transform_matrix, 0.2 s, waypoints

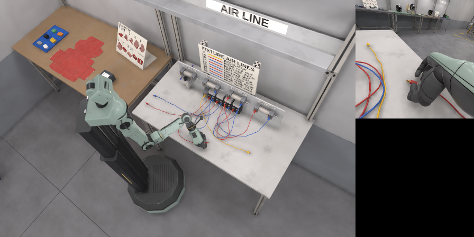R 561 54 14, 44 2 -90, 4 -100 0, 12, tips 22 34 129, 23 79 130, 8 52 89, -13 49 80. Base. Camera 609 -826 1925, -12 50 -86, 99 -2 -15
matrix: 0.896 0.040 0.442 0.561 0.035 -0.999 0.018 0.054 0.443 -0.001 -0.897 0.014; gripper: 0.012; thumb: 0.022 0.034 0.129; index: 0.023 0.079 0.130; middle: 0.008 0.052 0.089; ring: -0.013 0.049 0.080
base: 0.000 0.000 0.000

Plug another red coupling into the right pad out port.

matrix: 0.896 0.040 0.442 0.561 0.035 -0.999 0.018 0.053 0.443 -0.001 -0.897 0.008; ring: -0.013 0.048 0.079
